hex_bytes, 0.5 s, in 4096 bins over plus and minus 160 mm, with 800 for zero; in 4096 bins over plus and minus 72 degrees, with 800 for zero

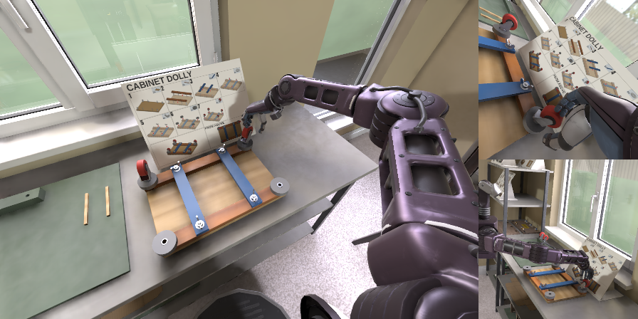R 49 431 527, -3 100 3, -85 -4 52, 39, tips 13 12 104, 18 64 104, 3 63 103, -11 66 102, -23 68 92. Base. Head -15 49. Camera 558, 0 75 66, 100 0 0

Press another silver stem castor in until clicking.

7DA8447387CB7F580174D8008008008017F08047FE81380B800800800800800800800800800800800
